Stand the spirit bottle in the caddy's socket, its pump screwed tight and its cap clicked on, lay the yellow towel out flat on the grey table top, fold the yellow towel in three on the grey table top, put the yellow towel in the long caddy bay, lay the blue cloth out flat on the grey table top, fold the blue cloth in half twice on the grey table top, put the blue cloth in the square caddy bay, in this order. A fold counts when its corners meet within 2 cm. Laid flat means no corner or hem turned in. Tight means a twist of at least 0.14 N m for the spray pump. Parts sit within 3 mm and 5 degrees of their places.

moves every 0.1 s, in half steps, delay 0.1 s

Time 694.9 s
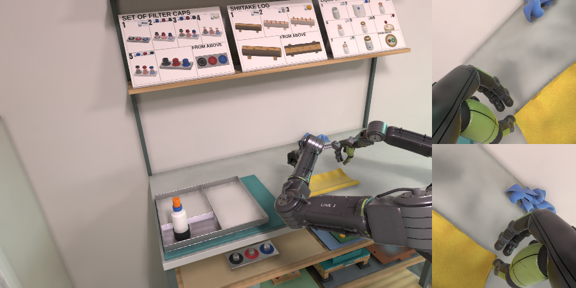C524 R629653521496599511463488592009t515537623i523561625m506560624r490540565l479539559e709624460 L579653507498599511513512401010t516464623i523440624m506439624r490460565l479461559e546626411

R504546485494500497500t500503500i500495500m500495500 L505546482494500500500t500498501i500505500m500504501
R502542487t500505500i500494500m500495500 L503540486496500499500t500496500i500505500m500504500
R502534490497500500500i500494500m500495500 L503530489t500495500i500505500m500505500
R502516493t500504500i500494500m500495500 L502516493t500495500i500505500m500505500
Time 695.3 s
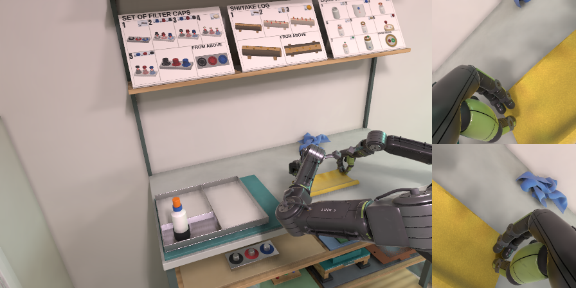C524 R630663518497600507463492593002t515538624i524556626m506555625r490540566l479539560e709629458 L580663503499600507513508401006t515464624i524444626m506443625r490460566l478461560e547630409

R501504496t500504499i499496499m500498499r500500499 Lt500496500i500505500m500505500
Rt501515495i498492497m499493497r500500498l500500498 Lt500495500m500504500
Rt503526488i496487494m499488493r500500497l501500497 Lt501491497i499506498m500505498r500500499l501500499
Rt504532483i496484492m499484491r500500497 Lt502479491i497511495m499510494r500500497l501500497
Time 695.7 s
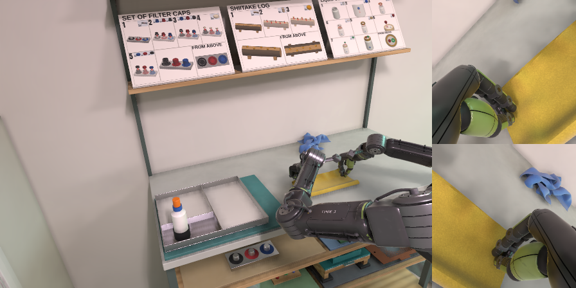C524 R630666517497600506463493593000t515543624i523551625m506552625r490540566l479539560e710630457 L580665503499600507513507401000t515459625i524449626m506448626r490460566l478461560e547631408

Rr500500497l501501497 Lt503473487i496513494m499513493
Ri497483492m498486492r500500497 Lt504468482i495516492m498515491r500500497l501500497
R500496500r500500497l500500498 L501498499r500500497l500500497
Rr500500497l500500498 Lt505472484r500500497
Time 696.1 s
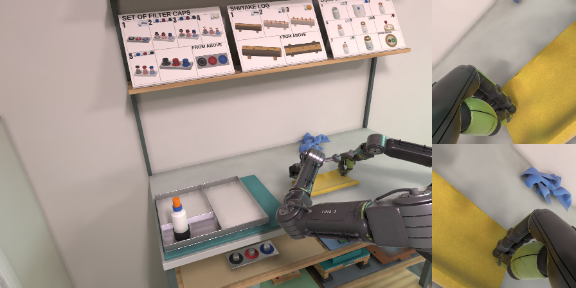C524 R630666517497600506463493593000t514546623i522551625m505549624r490540562l479540556e710630457 L580665503499600507513507401000t514453622i523450625m504453623r490460563l479461557e547631408

Rl500500498 Lr500500497l500500498
Ri496484492r500501497l500501498 Lt502477488i495514493m498510494r500499497l500499498
Rl500501498 Lt502478489i495514494
Ll500499499
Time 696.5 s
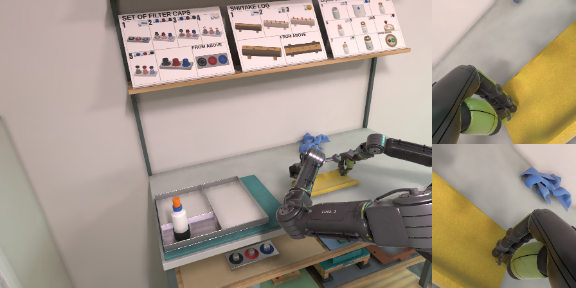C524 R630665518497600506463493593000t515547623i523550625m505549624r490540559l479540553e709630457 L580665503499600507513507401000t517453622i523448626m507453624r490460559l479461554e547631408

Rr500501499l500501499 Lt501478489m498508495r500499499l500499499
Rl500501499 Lt500482492i501515494m498506497
R501500499r499501499 L500498500
Rr499501499 L500500500t502478490i499516493m499508496
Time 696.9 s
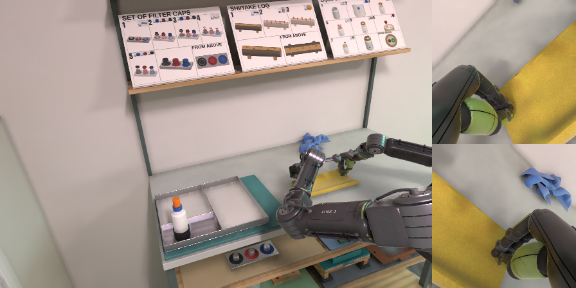C524 R630665517497600506463493593000t515547623i524550625m505549624r490542557l478541551e709630457 L580665503499600507513507401000t516454623i521447626m506454623r490458558l478459552e547631408

R501500499r500501499 Lt502479490m499508495
Rr500501499
R500500497 Lt503478489i498516493m500509494
L500498497t502481491i498515494m499507496
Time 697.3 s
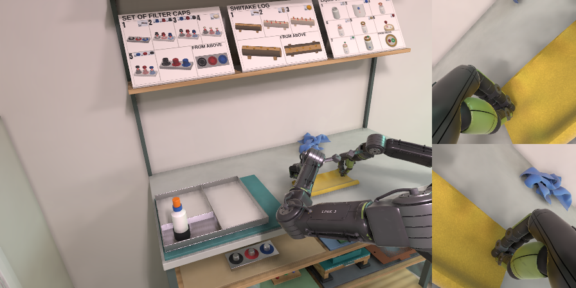C524 R630666518497600506463493593000t515547623i524550625m505549624r490543556l478542551e709630457 L580666503499600507513507401000t516453623i522447626m506453624r490458558l478459552e547631408

Lt501483491i496513494
Lt501483491
Lt502482491i497514494m499507496l500500501
Lt503476487i496518492m499510494l501500500
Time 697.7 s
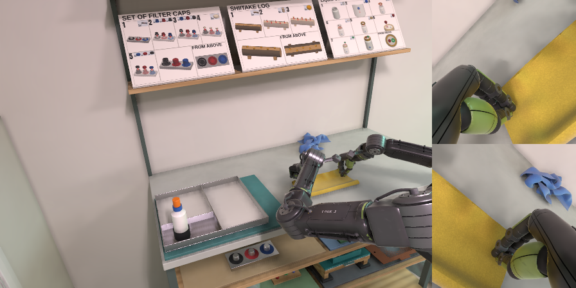C524 R630666517497600506463493593000t515547623i524550625m505549624r490543556l478542551e709630457 L580666503499600507513507401000t516452622i523447626m506454623r490458558l478459552e547631408

Lt504474485i495518492m500511493r499499499l500500499
Ll500499499
R500500500 L500502497t503484491i495512494m500504498
R499502499 L500504497m500503498
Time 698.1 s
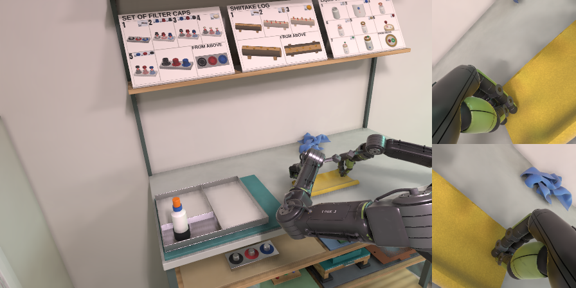C524 R630666517497600506463493593000t515547623i524550625m505549624r490543556l478542551e709630457 L580666503499600507513507401000t515445620i525451625m505459620r490458557l478459552e547631408

R500502497 L500504497
Lt502485492i494508496
Lt503484491i494509496m500504498
Lt503483490i495511495m500505497
